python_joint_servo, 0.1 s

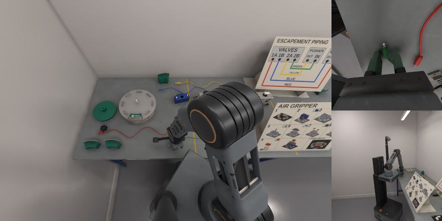R joints -66 34 135 1 12 -76, 185 279 17, 0 0 -100, 63 77 0, 28. Torso joints 573. Base. Head 35 60. Camera -6 205 734, 41 29 -87, 57 -82 0
arm.servo_j([-1.147, 0.585, 2.354, 0.012, 0.204, -1.319])
arm.gripper.move(0.028)
torso.move(0.573)
base.move(0.000, 0.000, 0.000)
head.move(0.612, 1.048)

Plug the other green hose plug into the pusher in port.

arm.servo_j([-1.148, 0.601, 2.350, 0.012, 0.191, -1.320])
